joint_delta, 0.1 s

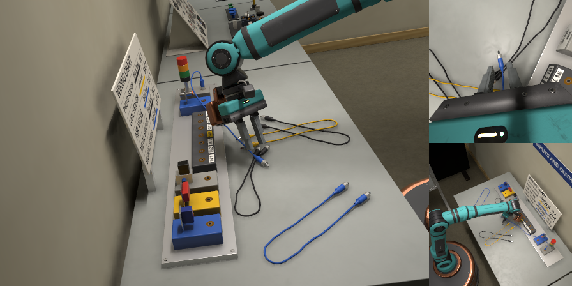R joints 24 8 103 18 84 48, 642 -186 57, -9 38 -92, 97 23 0, 28. Camera 1005 703 627, -24 -83 -50, -93 35 -14

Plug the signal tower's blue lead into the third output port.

R498500509501491499500
